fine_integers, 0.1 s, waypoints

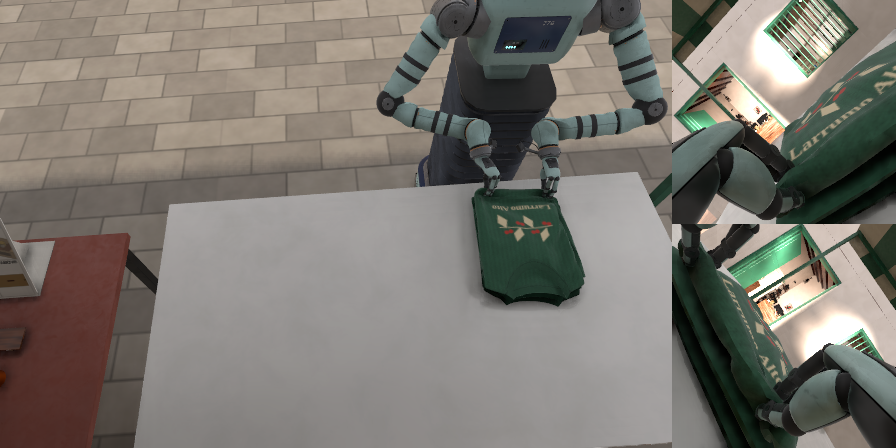R 439 -102 64, 53 -2 -85, 80 34 49, 0, tips 19 27 105, 18 42 105, 3 36 104. L 447 76 64, 53 -2 -85, -85 -10 -52, 3, tips 8 -24 104, 17 -38 104, 4 -41 107. Base. Camera 1244 -539 1284, -50 -3 -87, -1 100 -4
43890,-10222,6355,15275,21548,4104,0,1912,2663,10496,1810,4172,10540,290,3629,10424,44728,7559,6409,-20159,18319,-5972,329,824,-2367,10434,1747,-3799,10402,416,-4111,10659,0,0,0

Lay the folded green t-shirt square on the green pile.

44172,-10251,6506,15325,21616,4034,73,1412,3863,10096,1710,3872,10340,290,4229,10424,45114,7525,6566,-20210,18357,-5944,79,1324,-3767,10034,1747,-3999,10302,315,-4311,10359,10,1,0
